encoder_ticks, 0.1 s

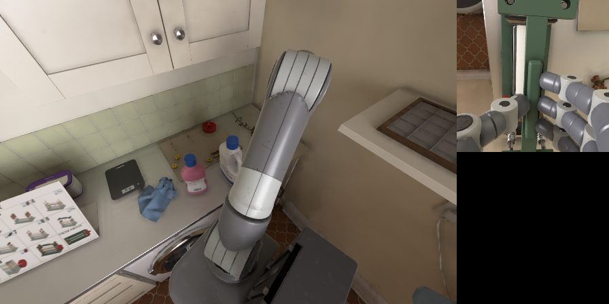R joints 80 33 11 87 -19 66 -71, 268 -584 244, 9 -3 -99, 95 -30 10, 8, tips 0 -16 175, 30 15 178, 0 15 178, -30 15 178. Torso joints 905. Base. Head -49 49. Camera -8 98 861, 43 -49 -76, -75 -66 0
2959,2426,2169,3043,1826,2798,1243,8,0,-16,175,30,15,178,0,15,178,-30,15,178,905,0,0,2048,1494,2609

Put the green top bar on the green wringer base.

2973,2431,2189,3043,1814,2795,1253,0,0,11,161,30,1,172,0,0,172,-30,0,172,906,0,0,2048,1496,2609
